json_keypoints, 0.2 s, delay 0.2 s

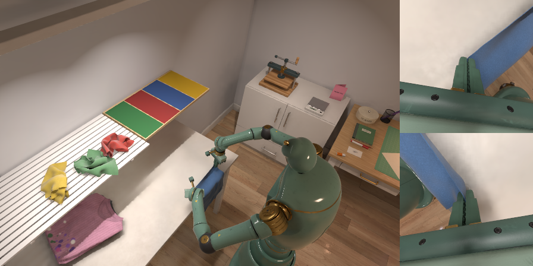R 561 -125 830, 3 9 -100, 94 -33 0, 2. L 554 137 829, 40 -47 -79, -76 -65 0, 2. Base. Camera 43 965 2302, 37 -61 -70, -81 -58 8
{"right": {"points": [557.3, -135.1, 950.0, 550.2, -121.1, 830.5, 570.9, -128.4, 830.4]}, "left": {"points": [505.8, 193.0, 923.0, 545.5, 129.6, 828.6, 561.9, 143.5, 828.6]}, "base": [0.0, 0.0, 0.000]}

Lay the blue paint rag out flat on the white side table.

{"right": {"points": [557.2, -135.2, 950.2, 550.9, -121.5, 830.8, 569.8, -128.2, 830.7]}, "left": {"points": [505.8, 193.1, 923.0, 545.2, 129.4, 828.6, 562.2, 143.9, 828.6]}, "base": [8.2, 0.0, 0.000]}
